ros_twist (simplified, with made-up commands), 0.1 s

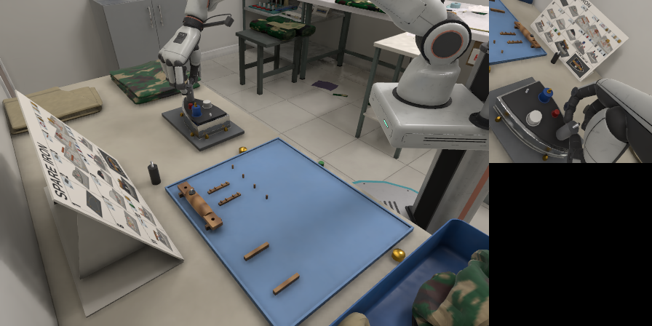R 803 9 100, 0 0 -100, 50 87 0, 1, tips 11 50 154, 38 81 156, 9 64 97, -14 59 86, -31 58 78. Base. Camera 537 955 551, 7 -79 -61, -100 -8 -2

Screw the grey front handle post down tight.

twist: {linear: {x: 0.000, y: 0.000, z: 0.000}, angular: {x: 0.00, y: 0.00, z: 0.00}}
gripper: {position: 0.000}
thumb: {thumb_x: 0.014, thumb_y: -0.005, thumb_z: -0.002}
index: {index_x: -0.021, index_y: 0.008, index_z: -0.001}
middle: {middle_x: 0.000, middle_y: 0.000, middle_z: 0.000}
ring: {ring_x: 0.000, ring_y: 0.000, ring_z: 0.000}
little: {little_x: 0.000, little_y: 0.000, little_z: 0.000}
cmd_vel: {linear: {x: 0.000, y: 0.000}, angular: {z: 0.00}}
